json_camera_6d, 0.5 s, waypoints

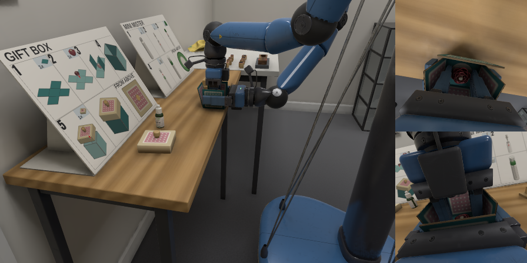R 40 -128 948, -97 -7 22, 22 -45 87, 94. L 61 -105 955, 3 89 46, 21 -45 87, 44. Base. Camera 354, -2 -89 -45
{"right": {"position": [0.040, -0.128, 0.948], "rotation": [-0.040, -0.892, -0.451, 0.222, -0.448, 0.866], "gripper": 0.094}, "left": {"position": [0.061, -0.105, 0.955], "rotation": [-0.977, -0.071, 0.202, 0.212, -0.452, 0.867], "gripper": 0.044}, "base": [0.000, 0.000, 0.000]}

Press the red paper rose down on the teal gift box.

{"right": {"position": [0.031, -0.128, 0.952], "rotation": [-0.059, -0.894, -0.445, 0.221, -0.446, 0.867], "gripper": 0.094}, "left": {"position": [0.061, -0.102, 0.956], "rotation": [-0.976, -0.069, 0.205, 0.213, -0.456, 0.864], "gripper": 0.044}, "base": [0.000, 0.000, 0.000]}
